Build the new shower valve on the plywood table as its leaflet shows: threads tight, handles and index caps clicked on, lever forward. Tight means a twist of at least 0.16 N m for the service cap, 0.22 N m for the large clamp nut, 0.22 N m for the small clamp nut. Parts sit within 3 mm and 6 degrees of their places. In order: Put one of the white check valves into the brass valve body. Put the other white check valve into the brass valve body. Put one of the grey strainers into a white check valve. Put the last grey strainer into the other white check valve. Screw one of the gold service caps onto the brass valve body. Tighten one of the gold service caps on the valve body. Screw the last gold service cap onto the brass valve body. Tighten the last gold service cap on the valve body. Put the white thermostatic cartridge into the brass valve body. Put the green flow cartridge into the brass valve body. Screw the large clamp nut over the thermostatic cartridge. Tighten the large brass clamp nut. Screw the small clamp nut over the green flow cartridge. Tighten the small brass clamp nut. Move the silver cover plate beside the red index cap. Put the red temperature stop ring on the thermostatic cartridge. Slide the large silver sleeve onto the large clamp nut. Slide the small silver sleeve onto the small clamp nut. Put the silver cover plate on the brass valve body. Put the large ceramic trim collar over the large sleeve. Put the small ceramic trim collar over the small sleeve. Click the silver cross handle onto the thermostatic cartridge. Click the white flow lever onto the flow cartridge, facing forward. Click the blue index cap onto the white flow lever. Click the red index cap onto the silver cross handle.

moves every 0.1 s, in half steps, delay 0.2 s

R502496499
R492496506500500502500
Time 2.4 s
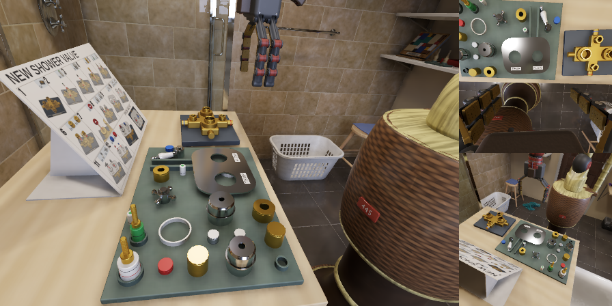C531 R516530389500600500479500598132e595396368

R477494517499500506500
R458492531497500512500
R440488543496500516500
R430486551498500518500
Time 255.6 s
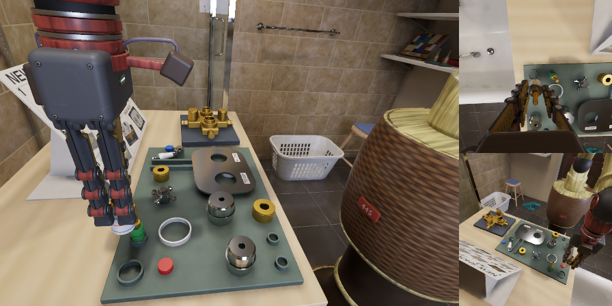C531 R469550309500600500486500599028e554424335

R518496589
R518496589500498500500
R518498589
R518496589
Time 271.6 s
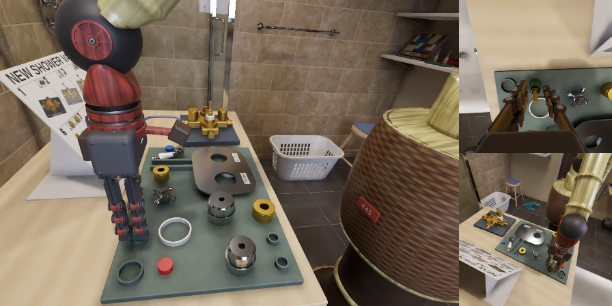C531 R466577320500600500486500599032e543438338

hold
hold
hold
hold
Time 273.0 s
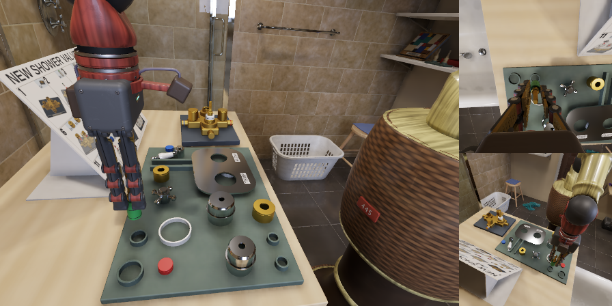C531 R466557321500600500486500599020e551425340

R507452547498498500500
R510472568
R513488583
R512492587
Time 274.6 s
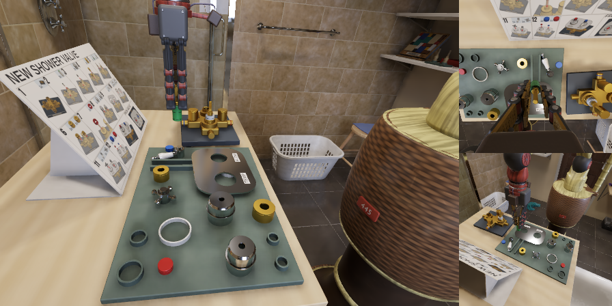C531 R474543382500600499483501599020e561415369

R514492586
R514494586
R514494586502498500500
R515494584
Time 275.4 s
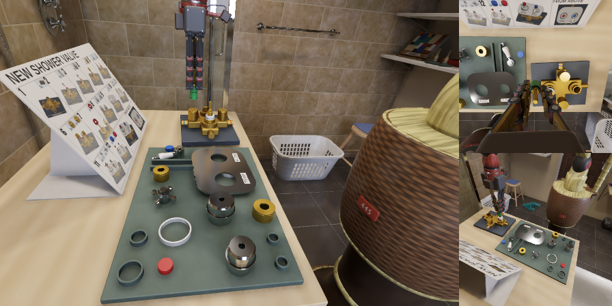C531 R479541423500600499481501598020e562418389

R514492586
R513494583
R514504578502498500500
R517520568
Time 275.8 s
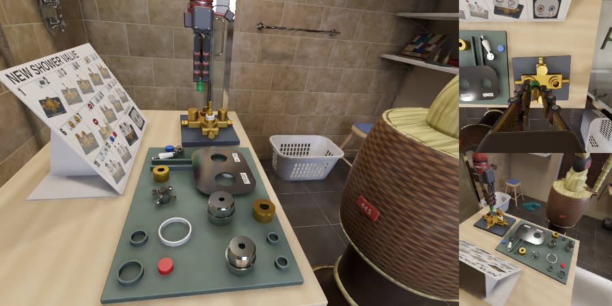C531 R481541440500600499481501598020e562421396

R517544549
R515562530
R511560515
R507546504
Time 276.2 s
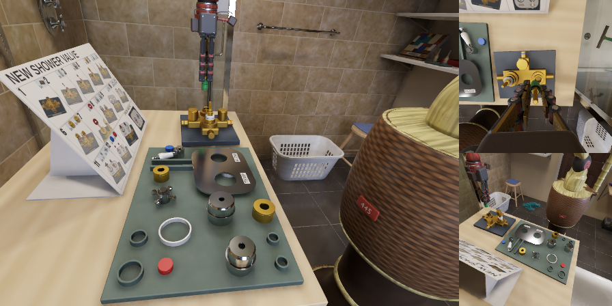C531 R484546454500600499480501598020e561426404

R504520499
hold
hold
hold
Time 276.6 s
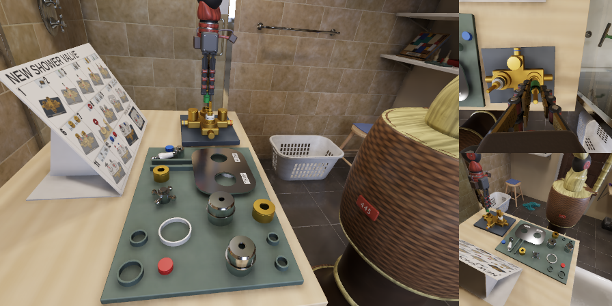C531 R485557457500600499480501598020e559431407

hold
hold
hold
hold
R503496497
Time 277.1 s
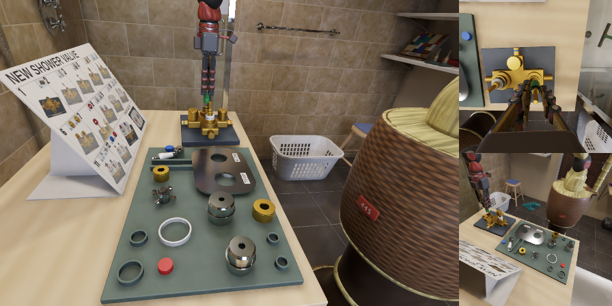C531 R485557457500600499480501598020e559431407

R503496495
R501496494
hold
hold
hold
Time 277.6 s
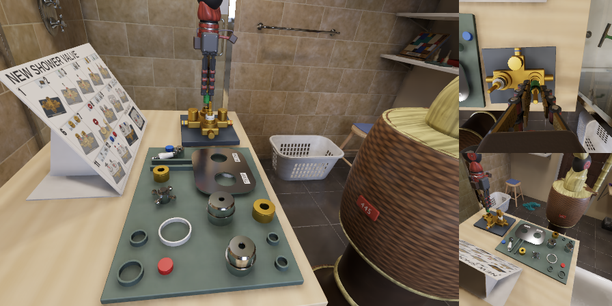C531 R485557456500600499480501598020e559431406

R504498499
R505502497
R505506497502502500500
R503508497504502501500
R503508497
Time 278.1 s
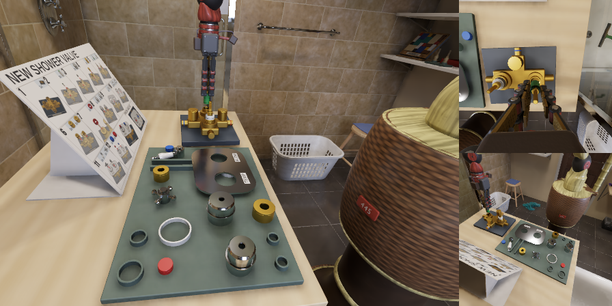C531 R485558456500600499480501598020e559431407

R503508497
R502506499
R502504499
hold
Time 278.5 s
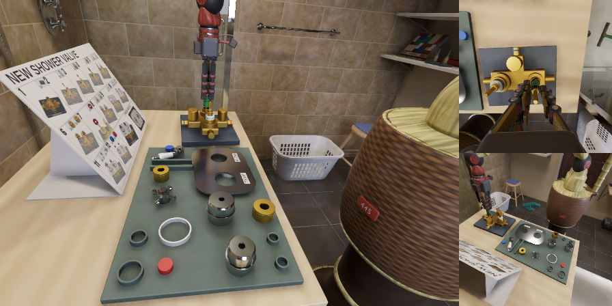C531 R485560456500600501481499598020e558432406

hold
hold
hold
hold
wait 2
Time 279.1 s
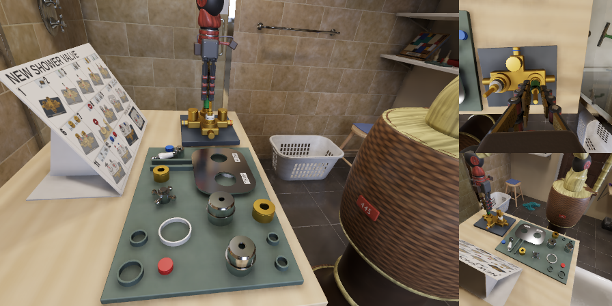C531 R485561456500600501481499598020e558432406

R502498500
hold
R502500499
R502500499
R502502499
R502502499
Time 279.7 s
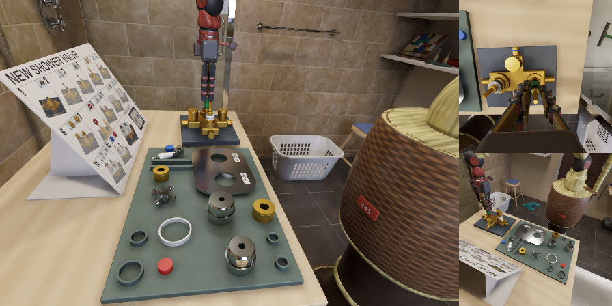C531 R485562456500600501481499598020e558433407

R502504499
R502502499
R502502499
R502502499
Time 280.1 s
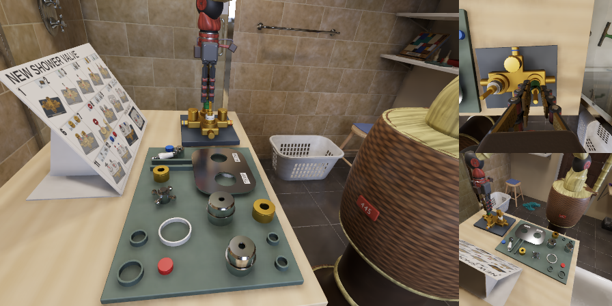C531 R485563456500600501481499598020e558434407

R502502499
R502502499
R502502499
R502504499
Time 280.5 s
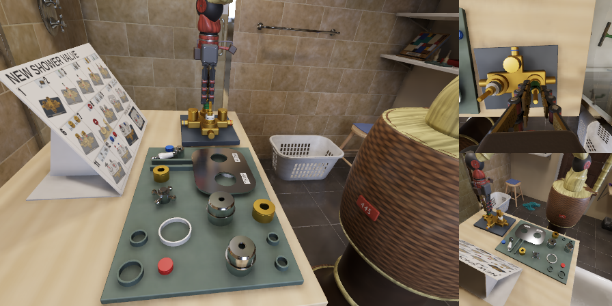C531 R485565456500600501481499598020e557434407

R502502499
R502502499
R502502499
R502504499
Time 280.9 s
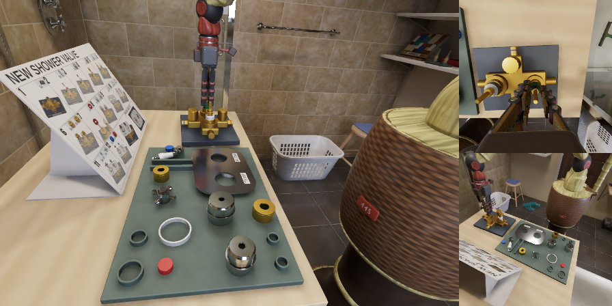C531 R485566456500600501481499598020e557435407

R502504499
R502504499
R502502499
R502502499
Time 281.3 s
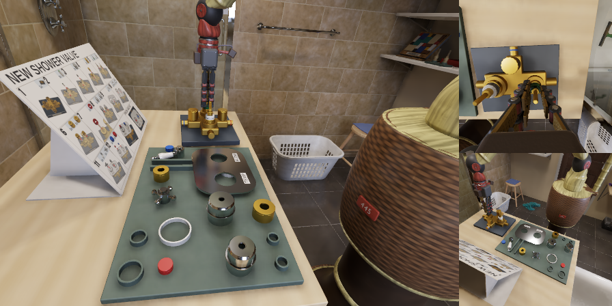C531 R485568456500600501481499598020e556436408

R502502499
hold
hold
R502500499
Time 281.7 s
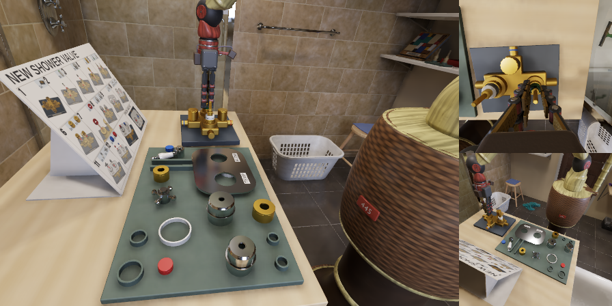C531 R485568456500600501481499598020e556437408

R502500499500500502514
R502500499500500502512
hold
hold
hold
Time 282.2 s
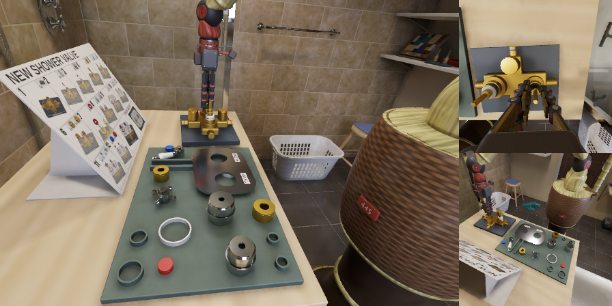C531 R485568456499600501481499598020e556437408

hold
hold
hold
hold
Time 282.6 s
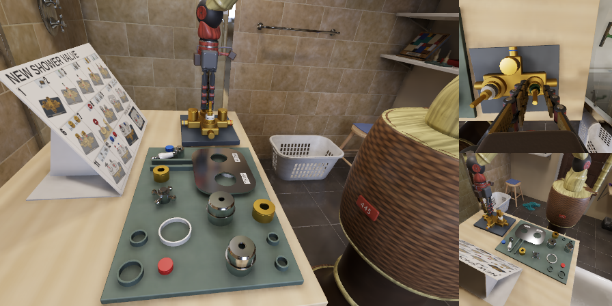C531 R485569456499600501481499598032e556437408

R502496499
hold
R502492499
R502476499
R502456499
R502430499
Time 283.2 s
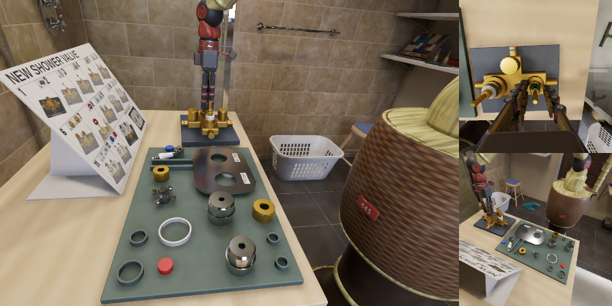C531 R485568456499600501481499598032e556436408

R502414499
R503408495
R508418485500498498503
R515442464500492498500
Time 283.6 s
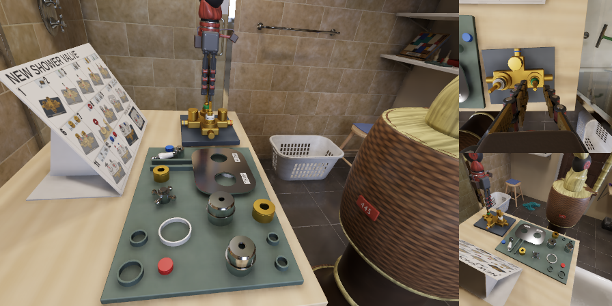C531 R485553456499600501481499598032e560429405

R520466443500484500507
R527486424498480500500
R531496415499478498511
R533500413500478498500
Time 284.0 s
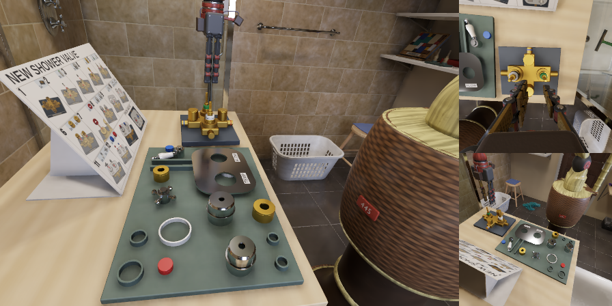C531 R488543447499600501473498596033e565420399

R531500413500478500505
R531502413498478500500
R534502411499478498504
R534504411499478498500
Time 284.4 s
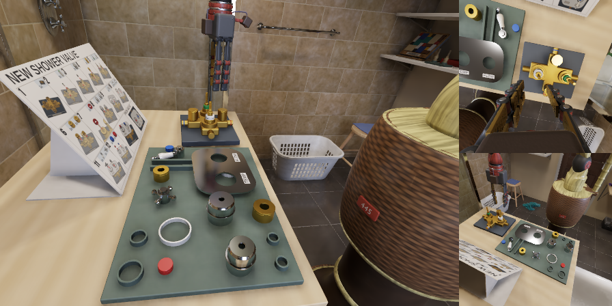C531 R496544426499600501455499589048e572412387

R534504411498476500500
R534508411498476500500
R531508413498476500500
R533512413499474498500
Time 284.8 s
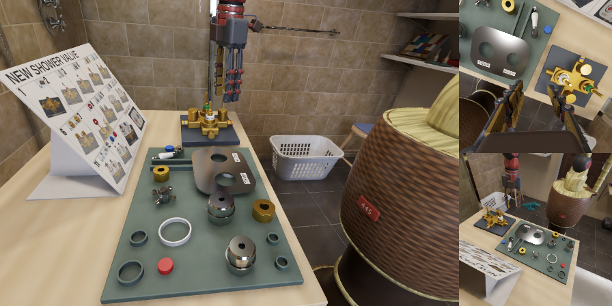C531 R502546407500600501440499580050e577408378

R531510413498474500505
R533512413498474500500
R533510415498476500503
R531512415498476500500
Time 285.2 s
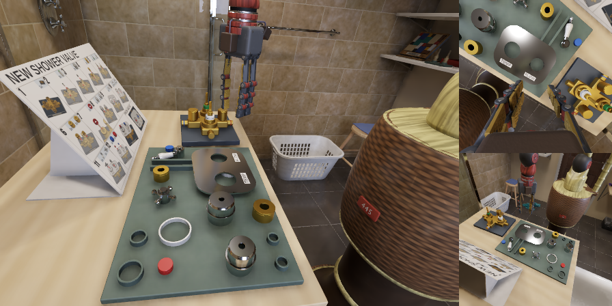C531 R509549388500600501426499567050e581405370

R529512414498474500500
R531512413498474500500
R531512413498474500500
R531512415498474500500
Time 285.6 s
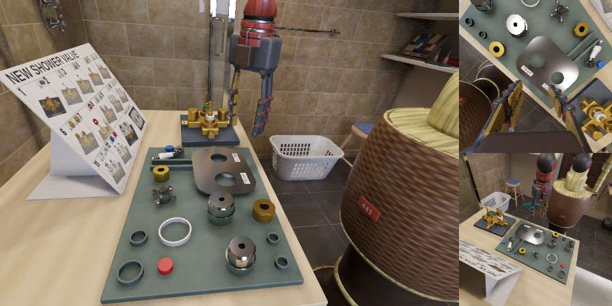C531 R515552370500600501415500552053e584404363

R531512415498476500500
R530518419498478500500
R525526422498480500505
R521540431498488500500
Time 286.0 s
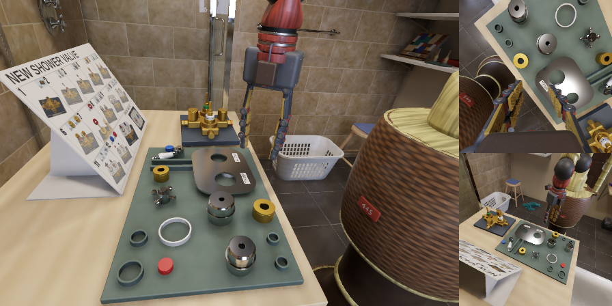C531 R522556351500600502407500536053e585404355

R516554444
R508554469
R502544492
R501524502
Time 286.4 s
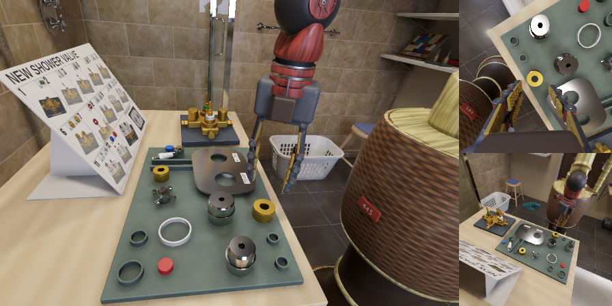C531 R525567339501600502405500530058e579409349

R501506502498500501500
hold
hold
R501498502500500500503
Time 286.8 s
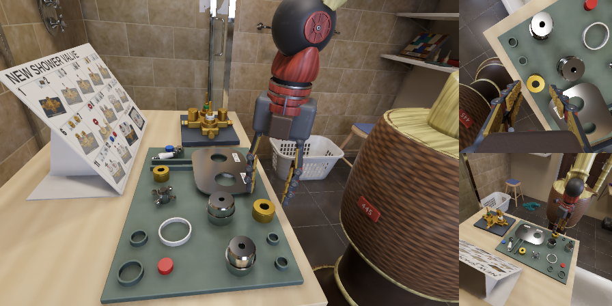C531 R525570339500600501405500530058e577411349

hold
hold
hold
R501496502500500500497
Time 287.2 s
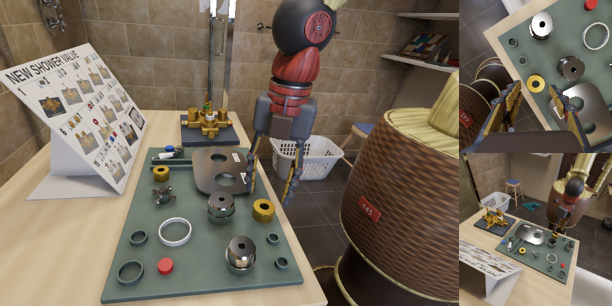C531 R525570339500600501405500530059e577411349

hold
hold
hold
hold
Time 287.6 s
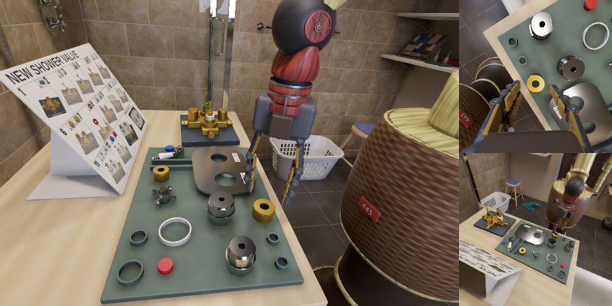C531 R525570339500600501405500530061e577411349

hold
R501498504
hold
R501498504
R501498502
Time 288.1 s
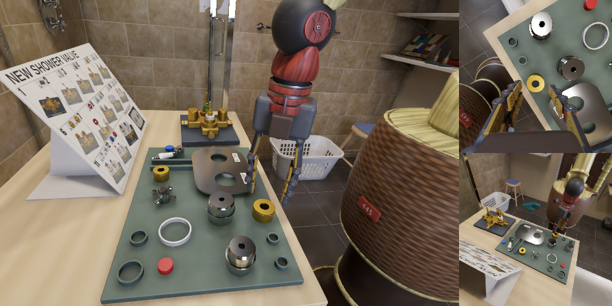C531 R525570340500600501405500530056e577411349

hold
hold
R502504500
R502512500498500501503
R502520500498500501503
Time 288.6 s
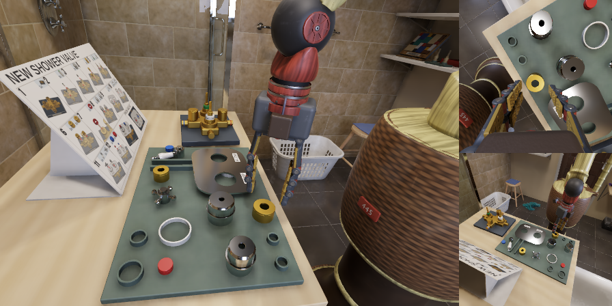C531 R525570340500600501405500530056e577411349

R500526500498500500503
R502530500498500500503
R502532500500500502495
R501524502500500502500
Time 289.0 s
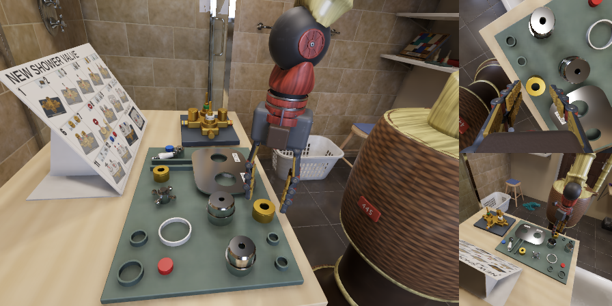C531 R525577339501600500405501530059e572415348

R502516500
R502506500
hold
R501498502
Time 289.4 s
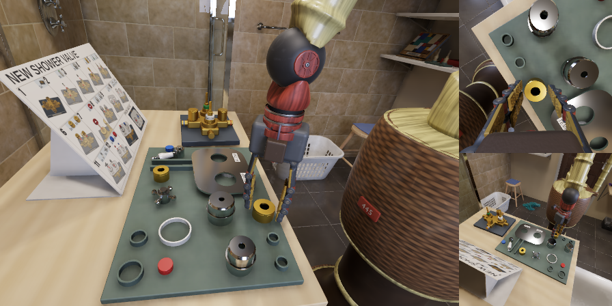C531 R525581339500600499405500530053e570417348

hold
hold
hold
R501496502500500500485
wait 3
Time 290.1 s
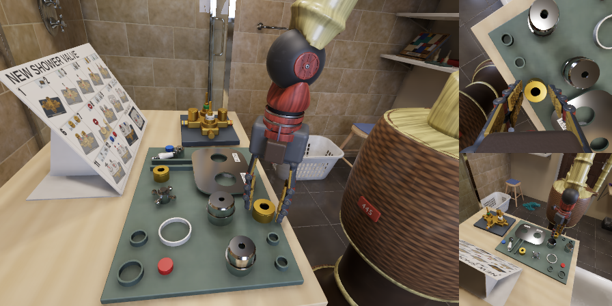C531 R525581339500600499405500530053e569418348

hold
hold
hold
hold
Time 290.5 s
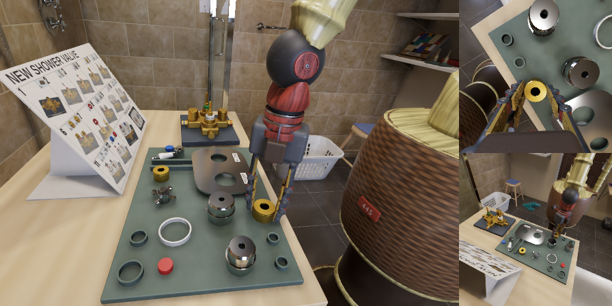C531 R525581339500600499405500530045e569418348

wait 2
R502480500
R502458500
R501432502
R503416503
